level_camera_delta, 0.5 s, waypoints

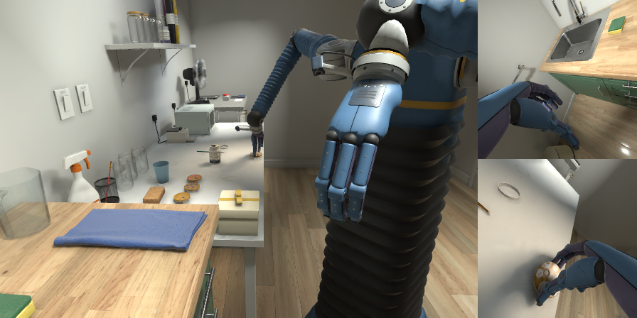R 80 563 1565, -2 100 -7, 25 7 96, 64, tips 15 3 144, 24 82 142, 6 81 142, -9 35 59. L 140 192 356, 4 100 6, 56 -7 82, 70, tips 15 1 143, 23 -84 142, 6 -84 142, -11 -85 138. Camera 585, -1 36 93, 100 3 0

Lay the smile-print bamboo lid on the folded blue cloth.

R497498491500500500483t501518503i499490499m500491498r500500500 L500500500500500500501t500500500i500500500m500499500r500500500
